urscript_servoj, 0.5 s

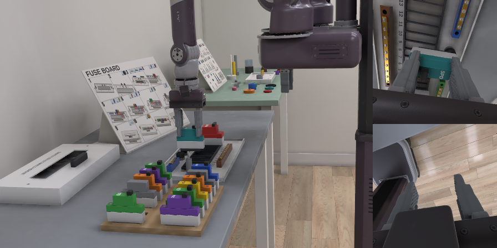R joints 62 27 44 109 -43 0 -19, 186 -426 132, 0 0 -100, 0 -100 0, 58. L joints -14 40 38 102 2 0 -69, 353 114 94, 0 0 -100, 99 15 0, 44. Torso joints 843. Base. Camera -186 1347 427, 40 -89 -22, -92 -39 -6
servoj([1.0856, 0.4745, 0.7656, 1.9060, -0.7581, -0.0032, -0.3243]) # right
rq_move(99) # right
servoj([-0.2473, 0.6913, 0.6704, 1.7737, 0.0262, -0.0002, -1.1995]) # left
rq_move(135) # left
set_torso([0.843])
set_base([0.000, 0.000, 0.0000])

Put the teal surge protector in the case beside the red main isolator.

servoj([1.0860, 0.4753, 0.7544, 1.9175, -0.7584, -0.0039, -0.3243]) # right
servoj([-0.4539, 0.7521, 0.5577, 1.8349, 0.1139, -0.0074, -1.0811]) # left
rq_move(162) # left
set_torso([0.842])
